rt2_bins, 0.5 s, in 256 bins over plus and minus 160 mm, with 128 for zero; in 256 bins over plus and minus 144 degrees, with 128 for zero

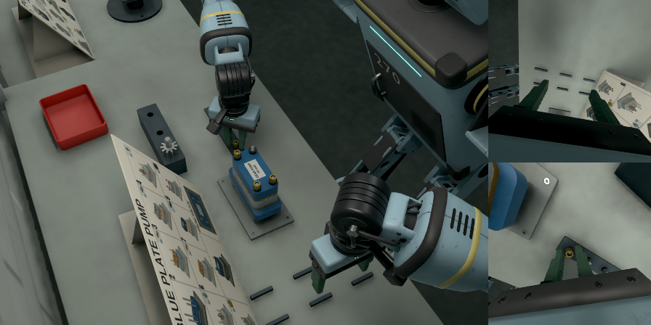R 448 -148 26, 0 0 -100, 73 -69 0, 22. L 473 324 197, 0 0 -100, 100 1 0, 78. Base. Camera 775 598 992, -26 -55 -79, -90 44 -1

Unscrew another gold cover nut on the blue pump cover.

0 129 132 182 128 128 118 204 128 128 128 128 128 128 74 128 128 128
